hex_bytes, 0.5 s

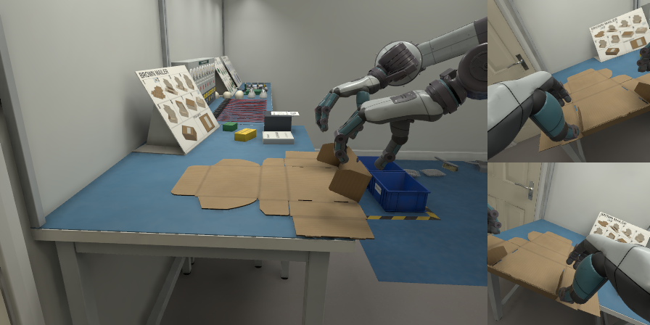R 270 215 920, -25 94 -22, -97 -24 7, 60, tips 21 18 153, 30 100 155, 5 98 154. L 251 215 667, -22 94 26, 97 24 -6, 60, tips 21 -18 153, 30 -99 154, 6 -98 154. Base. Camera 332, 0 32 95, 100 0 0

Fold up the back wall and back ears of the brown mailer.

80080080080080080080080080080080080080080080080080080080080080080048980A9967ED79F68D7EF817A21531800800800
